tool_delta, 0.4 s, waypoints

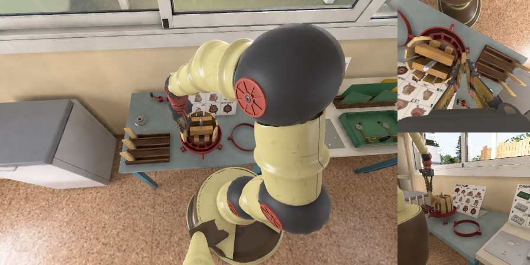R -78 690 402, -1 100 0, -86 -1 -51, 10. Base. Camera 1707, 0 88 47, 100 0 0

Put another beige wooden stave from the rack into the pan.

R501480524501501493490 B500500500
